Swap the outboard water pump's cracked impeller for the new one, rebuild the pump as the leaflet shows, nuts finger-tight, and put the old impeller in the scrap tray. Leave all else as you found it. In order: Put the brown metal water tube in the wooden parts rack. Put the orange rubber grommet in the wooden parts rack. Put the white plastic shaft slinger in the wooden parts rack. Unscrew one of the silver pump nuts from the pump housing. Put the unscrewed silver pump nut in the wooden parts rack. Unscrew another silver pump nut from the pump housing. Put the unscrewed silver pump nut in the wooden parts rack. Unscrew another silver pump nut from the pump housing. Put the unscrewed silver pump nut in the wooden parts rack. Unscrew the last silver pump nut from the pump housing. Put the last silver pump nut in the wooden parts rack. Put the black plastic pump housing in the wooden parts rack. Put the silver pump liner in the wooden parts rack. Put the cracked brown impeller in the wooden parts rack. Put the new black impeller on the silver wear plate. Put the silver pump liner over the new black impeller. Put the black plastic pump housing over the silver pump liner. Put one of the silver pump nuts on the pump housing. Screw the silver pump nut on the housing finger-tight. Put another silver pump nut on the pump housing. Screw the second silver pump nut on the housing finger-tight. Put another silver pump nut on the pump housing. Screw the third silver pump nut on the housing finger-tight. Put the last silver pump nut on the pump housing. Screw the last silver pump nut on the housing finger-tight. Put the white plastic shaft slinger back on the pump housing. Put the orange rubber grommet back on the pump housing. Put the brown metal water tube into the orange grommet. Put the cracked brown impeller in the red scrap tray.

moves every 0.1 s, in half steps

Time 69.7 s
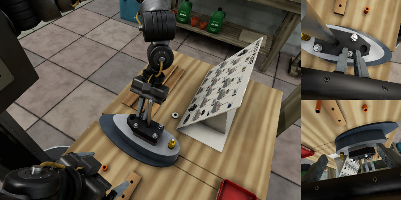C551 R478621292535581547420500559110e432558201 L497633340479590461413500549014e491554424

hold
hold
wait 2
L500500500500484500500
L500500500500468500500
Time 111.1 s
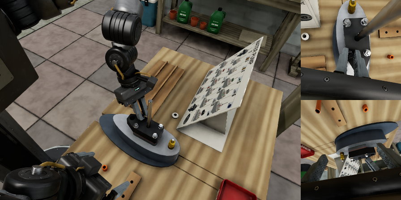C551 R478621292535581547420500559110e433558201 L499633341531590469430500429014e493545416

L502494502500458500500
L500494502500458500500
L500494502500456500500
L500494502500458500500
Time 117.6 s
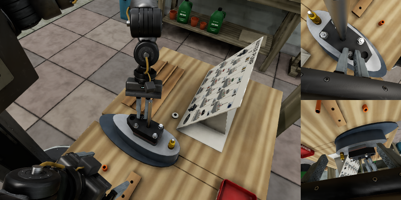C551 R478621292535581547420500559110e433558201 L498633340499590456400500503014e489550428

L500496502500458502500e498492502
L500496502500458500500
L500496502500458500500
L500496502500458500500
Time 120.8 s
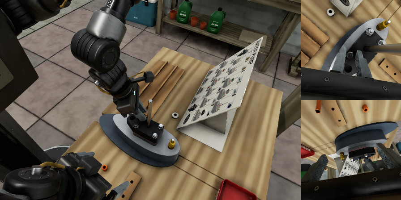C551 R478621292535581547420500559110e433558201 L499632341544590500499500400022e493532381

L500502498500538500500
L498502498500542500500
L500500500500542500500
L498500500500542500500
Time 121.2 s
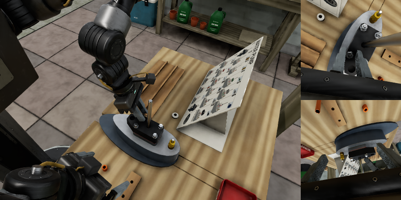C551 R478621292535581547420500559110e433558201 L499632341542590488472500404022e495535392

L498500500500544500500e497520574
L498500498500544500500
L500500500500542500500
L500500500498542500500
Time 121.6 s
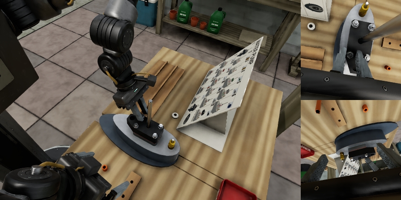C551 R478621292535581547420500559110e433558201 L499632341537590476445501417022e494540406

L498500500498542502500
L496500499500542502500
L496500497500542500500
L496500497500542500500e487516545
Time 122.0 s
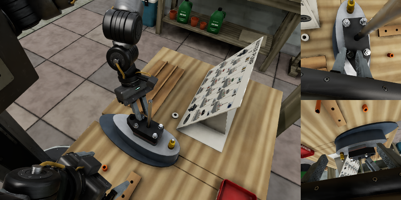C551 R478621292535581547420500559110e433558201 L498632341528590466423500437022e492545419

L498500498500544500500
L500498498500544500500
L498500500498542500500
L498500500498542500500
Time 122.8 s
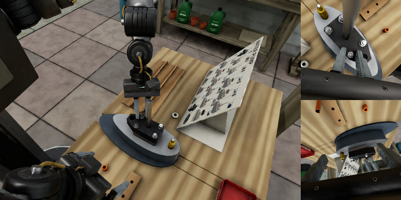C551 R478621292535581547420500559110e433557201 L498632340504590456400500491022e489549429

L498502502500542500500
L500500502500542500500
L500500502500542500500
L498498502500542500500
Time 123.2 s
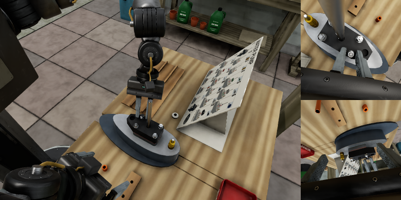C551 R478621292535581547420500559110e433558201 L498633341491590457402500521022e489550428

L496498499500542500500
L498498500500542500500
L498500500500534500500
hold
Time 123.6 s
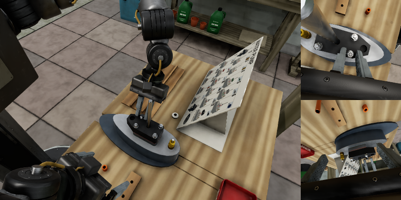C551 R478621292535581547420500559110e433558201 L497632341479590461412500547022e491549423

hold
hold
L500500500500500500478
L500500500
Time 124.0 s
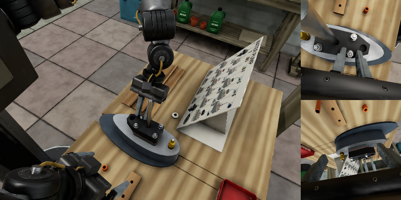C551 R478621292535581547420500559110e433558201 L497633341479590461413500549022e491548423

hold
hold
hold
hold
L498500500500492500500
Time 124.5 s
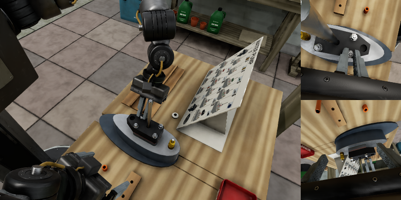C551 R478621292535581547420500559110e433558201 L497633341479590461413500549012e491548423

L498500500502476500500e494498513
L500498500500462502500
L500498500500458502500
L500498500500458500500
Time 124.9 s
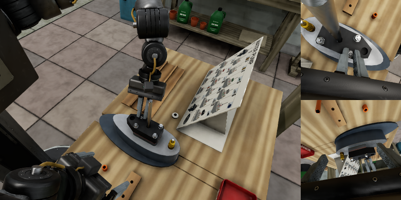C551 R478621292535581547420500559110e433558201 L498633341489590457403500526012e490549427

L500498500500458500500
L500498500500458502500
L500498500500458502500
L500498500500456500500e498492500
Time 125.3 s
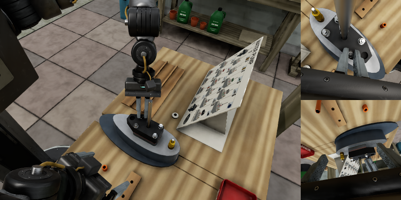C551 R478621292535581547420500559110e433558201 L498633340502590456400500496012e489550429

L500498498500458500500
L502498498500458502500
L502498498500458502500
L502498498500458500500
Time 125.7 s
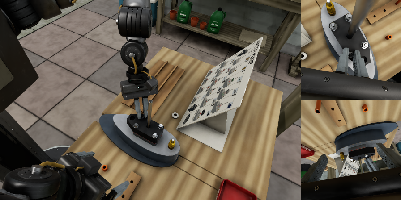C551 R478621292535581547420500559110e433558201 L498633341515590459406500466012e489549428

L502498498500458500500
L502498498500458500500
L502496498500458500500
L502496500500458500500e511474455
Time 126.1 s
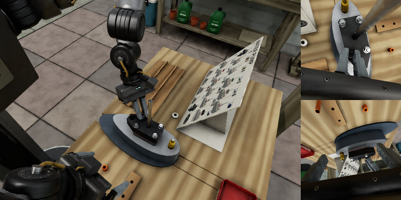C551 R478621292535581547420500559110e433558201 L498632341526590465420500440012e491547422

L502496500500458500500
L502496500500458500500
L502494500500458500500
L502494500500456500500
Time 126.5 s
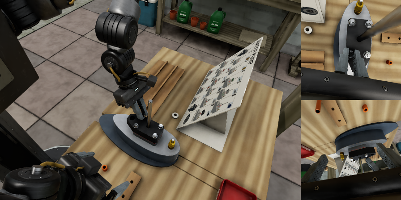C551 R478621292535581547420500559110e433558201 L499632341535590474441500419012e493542411

L502494500500458498500
L502494500500458498500
L502494500500458498500e501466429
L502494500498456498500
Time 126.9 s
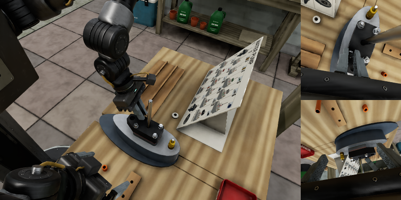C551 R478621292535581547420500559110e433558201 L499632341541590486467500406012e495536397

L502494500500456498500
L502494500500458498500
L502494500500458498500
L500494500498466498500
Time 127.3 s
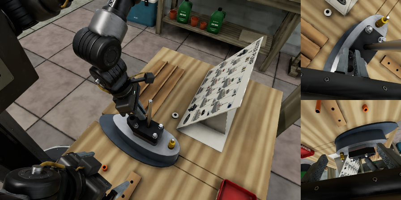C551 R478621292535581547420500559110e433558201 L499632341543590499496500400012e494533383

hold
L500494500500496500500
hold
hold
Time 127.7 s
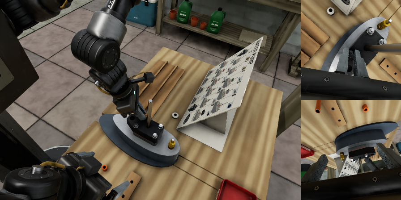C551 R478621292535581547420500559110e433558201 L499632341543590500501500400012e493532381

L500494498500500498514
L500494498500500498510
hold
hold
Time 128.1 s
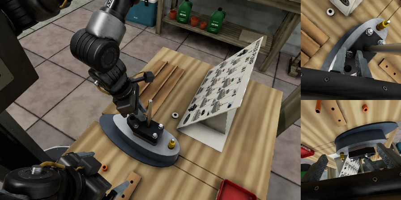C551 R478621292535581547420500559110e433558201 L499632341544590500501500400022e493532381

L498500502500502500500
L500502502500516500500
L502504500500532500500
L502504500500540500500e506512555
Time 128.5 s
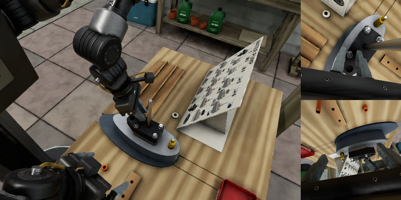C551 R478621291535581547420500559110e433558201 L499632341544590494486500401022e494533385

L500502500500542500500
L498500498500542500500
L498500498500542500500
L500500498500544500500
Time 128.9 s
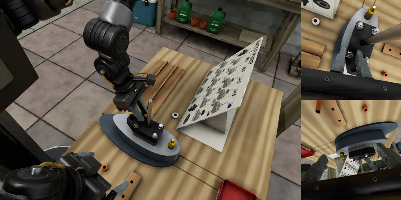C551 R478621291535581548420500559110e433558201 L499632341540590482458501409022e495536397

L500500500500544502500
L500500502500542502500
L498500500498542500500
L498500500498542500500e486522563
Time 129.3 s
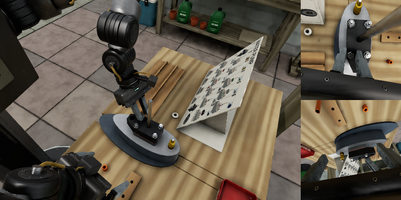C551 R478621292535581547420500559110e433558201 L499632341533590471433500426022e493542412

L498500498500542500500
L498500500500544500500
L498500500500544500500
L498500500500542500500
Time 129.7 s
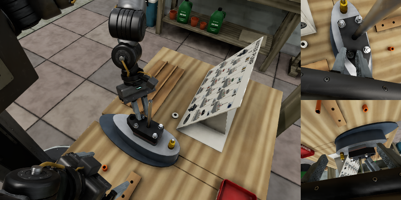C551 R478621292535581547420500559110e433558201 L499632341522590463414500449022e491546422

L496498497498542500500
L496498497498542500500
L496500499500544500500
L498502500500542500500
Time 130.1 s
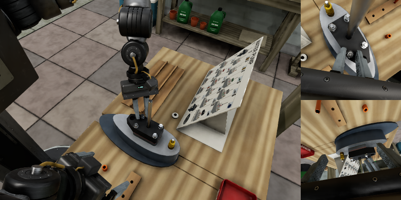C551 R478621292535581547420500559110e433558201 L498632340510590457403500477022e489550428

L498502500500542500500e497500506
L498500500500542500500
L498500500500542500500
L498500500500542500500
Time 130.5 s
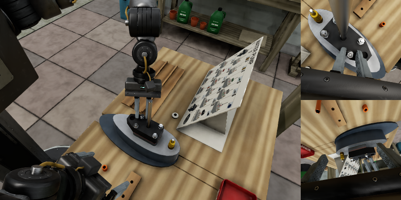C551 R478621292535581547420500559110e433558201 L497633340497590456400500506022e489550429

L498500500500542500500
L498500500500542500500
L498500502500542500500
L498500500500542500500
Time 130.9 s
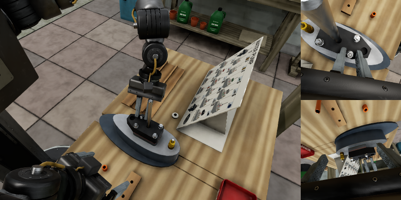C551 R478621292535581547420500559110e433558201 L497633340485590459406500535022e490549426

L500498500500540500500
L500498498500526500500
hold
hold
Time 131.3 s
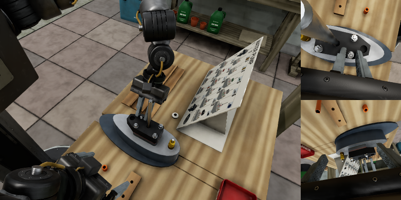C551 R478621292535581547420500559110e433558201 L497632340479590462413500549022e491549423

hold
L500500500500500500478
L500500500
hold
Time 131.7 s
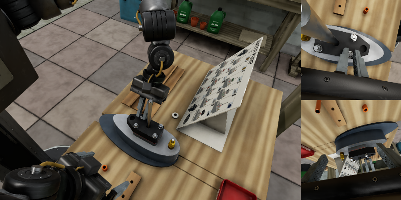C551 R478621292535581547420500559110e433558201 L497632340478590462413500549012e491549423

hold
L500500500500490500500
L502500500500474500500e494498513
L502500500500462500500
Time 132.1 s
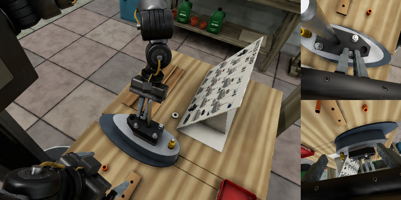C551 R478621292535581547420500559110e433558201 L497632340483590459408500539012e491549424

L502500500500458500500
L502500500500458500500
L502498500500458500500
L502498500500458500500
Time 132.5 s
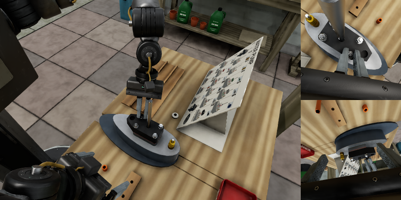C551 R478621292535581547420500559110e433558201 L498632340496590456401500510012e489550428

L502498500500458500500
L502498500500458500500
L502498500500458500500
L502498500500458500500e502490490
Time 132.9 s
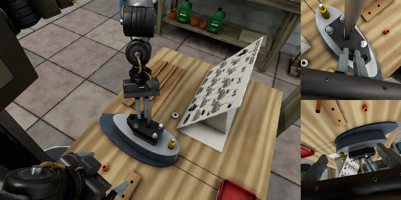C551 R478621292535581547420500559110e433557201 L498632340509590457402500480012e489550429

L502498502500458502500
L502498502500458500500
L502496502500458500500
L502496502500458500500
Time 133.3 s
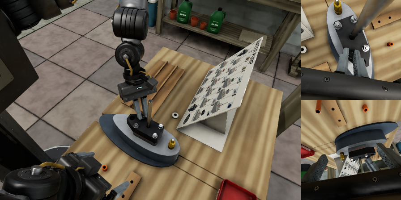C551 R478621292535581547420500559110e433558201 L498632340521590461412500452012e490548425

L500496502500458500500
L499496504500458500500
L499494504500458500500e512468451
L499494504500458500500
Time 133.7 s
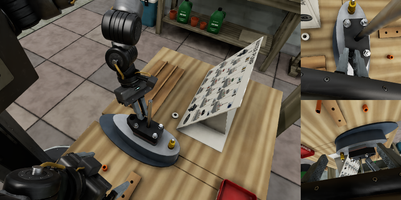C551 R478621291535581547420500559110e433558201 L499632340531590469430500429012e492544417

L499494504500458500500
L502494502500458500500
L502494502500458500500
L502494502500458500500
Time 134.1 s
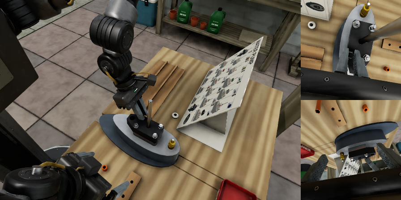C551 R478621292535581547420500559110e433558201 L499632341539590479454500411012e494539404

L500494502500458500500
L500494502500456500500
L500494502500456500500e493468428
L500494502500458500500
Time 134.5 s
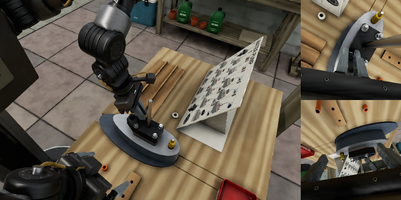C551 R478621292535581547420500559110e433558201 L499632341543590492482500402012e494534390

L500494502500458500500
L500494502500466498500
hold
hold
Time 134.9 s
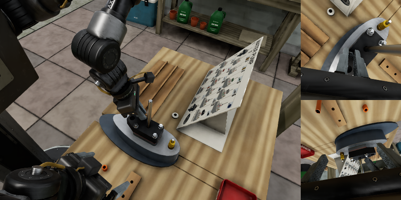C551 R478621292535581547420500559110e433558201 L499632341544590500501500400012e493532381

hold
L500494500500500500514
L500494500500500500510
hold
hold
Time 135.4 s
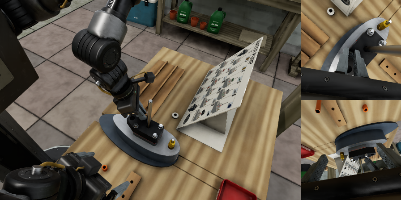C551 R478621292535581547420500559110e433558201 L499632341543590500501500400012e493532381

hold
hold
L498504500500510500500
L498504500500524500500
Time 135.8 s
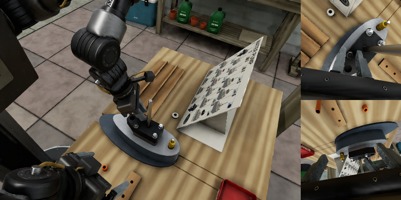C551 R478621292535581547420500559110e433558201 L499632341544590499499500400022e493532382

L498502500500536500500
L498500500500542500500
L498500500500544500500
L500502498500542500500
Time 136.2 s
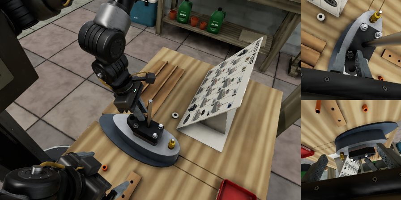C551 R478621292535581547420500559110e433558201 L499632341542590488472500404022e494535393

L500502498500542500500
L500500498500542500500e495522572
L498498500498544500500
L498498500498542500500
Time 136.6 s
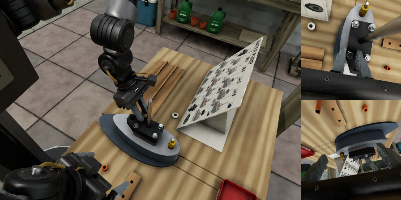C551 R478621292535581547420500559110e433558201 L499632341537590476445500417022e494540407

L498500500500542500500
L498500498500542500500
L498500498500542500500e488520553
L498500498500542500500
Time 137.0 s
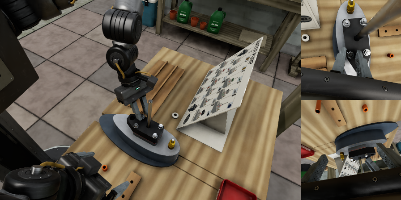C551 R478621292535581547420500559110e433558201 L499632340528590466423500436022e492545419

L498500500500544500500
L498500500500544500500
L498502500500544500500
L498502500500542502500
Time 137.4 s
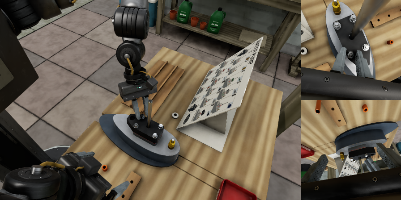C551 R478621292535581547420500559110e433558201 L498632340517590460407501463022e490549426

L498500500500542502500e493504519
L498498502498542500500
L498498502498542500500
L498498500500542500500
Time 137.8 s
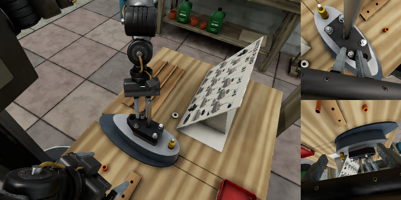C551 R478621292535581547420500559110e433558201 L498632341504590456400500491022e488550429

L498498498500542500500
L496500497500542500500
L498502500500542500500
L498500502500542500500
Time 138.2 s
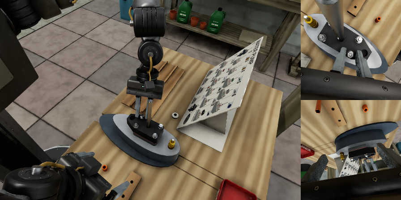C551 R478621292535581547420500559110e433558201 L498632340491590457402500521022e489550428

L498500502500542500500e508486477
L498500502500542500500
L498500500500532500500
L500500500500516500500
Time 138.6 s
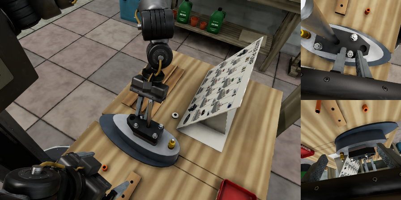C551 R478621292535581547420500559110e433558201 L497632341479590461412500547022e491548423

hold
hold
hold
L498498500500500500478
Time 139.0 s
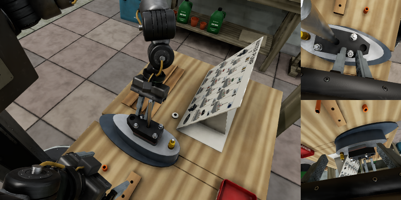C551 R478621292535581547420500559110e433558201 L497632341479590461413500549022e491548423

hold
hold
L498500500
L498500500500498500500
